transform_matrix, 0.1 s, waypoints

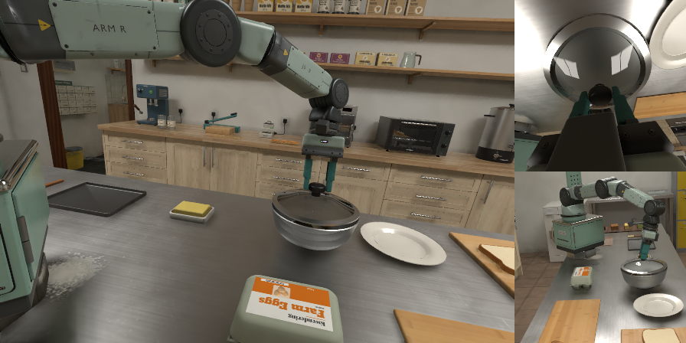R 638 -116 152, -18 -19 -96, 74 -67 0, 43. Camera 177 -503 353, 56 78 -29, 83 -56 8
matrix: 0.646 0.743 -0.177 0.638 0.717 -0.670 -0.193 -0.116 -0.262 -0.002 -0.965 0.152; gripper: 0.043

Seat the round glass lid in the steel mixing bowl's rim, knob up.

matrix: 0.646 0.743 -0.177 0.638 0.717 -0.670 -0.194 -0.116 -0.262 -0.002 -0.965 0.145; gripper: 0.034
